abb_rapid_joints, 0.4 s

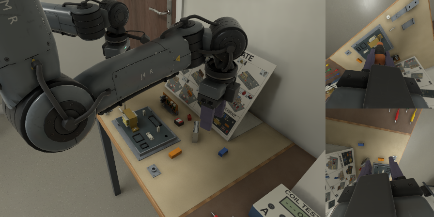R joints -2 8 -12 100 48 -100 36, 398 -270 233, 0 0 -100, -94 -33 0, 52. L joints -3 9 -48 102 58 -95 124, 310 78 207, 0 -1 -100, 72 70 0, 28. Torso joints 783. Base. Camera 47 -577 630, 43 65 -63, 84 -55 0
T_ROB_R: MoveAbsJ [-2.2,7.7,-11.7,100.3,47.5,-99.8,35.7], vmax, fine, tool0;
T_ROB_R: g_MoveTo 51.7;
T_ROB_L: MoveAbsJ [-2.9,9.2,-47.9,101.6,58.3,-94.8,124.5], vmax, fine, tool0;
T_ROB_L: g_MoveTo 28.4;
Set_torso [782.5];
Set_base [0.0,0.0,0.0];

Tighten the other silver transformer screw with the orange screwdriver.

T_ROB_L: MoveAbsJ [-0.7,9.6,-50.5,100.3,64.5,-96.0,135.3], vmax, fine, tool0;
T_ROB_L: g_MoveTo 0.0;
Set_base [0.0,0.1,0.0];
